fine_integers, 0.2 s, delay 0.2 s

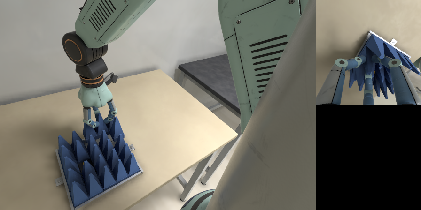R 364 251 115, -1 -3 -100, -98 -21 2, 17, tips 0 -15 145, 15 9 146, -15 9 146. Base. Camera -44 269 538, 66 -37 -65, -38 -92 13
36380,25064,11497,24225,-19544,105,1741,0,-1532,14539,1500,904,14595,-1483,887,14556,0,0,0

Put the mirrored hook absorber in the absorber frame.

36519,25136,10884,24188,-19550,21,207,0,-612,14118,-199,255,13689,139,266,13735,-14,6,-1
